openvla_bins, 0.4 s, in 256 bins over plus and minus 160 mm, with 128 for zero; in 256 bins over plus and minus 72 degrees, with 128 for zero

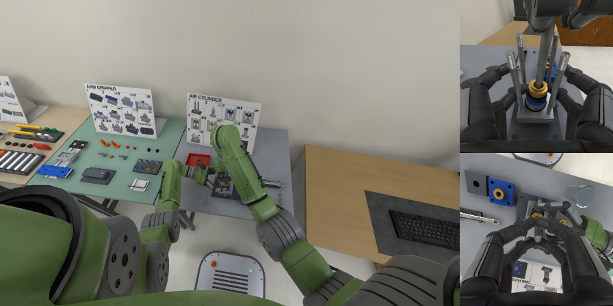R -15 100 723, -1 59 81, -99 8 -6, 0, tips 18 -7 145, 18 6 145, -18 7 145, -18 -6 144. L -20 135 801, 96 26 13, -14 80 -58, 73, tips 18 44 147, 18 -44 147, -18 -19 146, -18 25 147. Base. Camera 828, 0 -59 -81

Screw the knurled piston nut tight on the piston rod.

137 124 130 129 86 70 10 128 120 132 128 139 134 128 139 133 128 117 133 128 128 128 128 128 128 148 128 128 128 128 128 128 128 128 128 128 128 128 128 128 128
